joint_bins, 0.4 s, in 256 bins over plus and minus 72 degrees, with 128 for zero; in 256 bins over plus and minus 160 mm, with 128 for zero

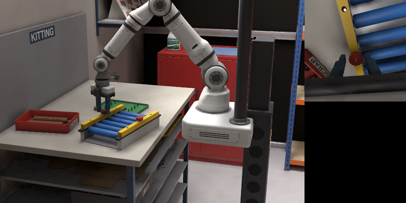R joints -15 33 108 0 39 126, 553 136 96, 0 0 -100, -94 35 0, 44. Torso joints 548. Base. Camera -233 2004 780, 27 -91 -30, -96 -28 0

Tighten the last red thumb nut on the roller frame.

128 125 127 128 131 128 101 128 128 128 128
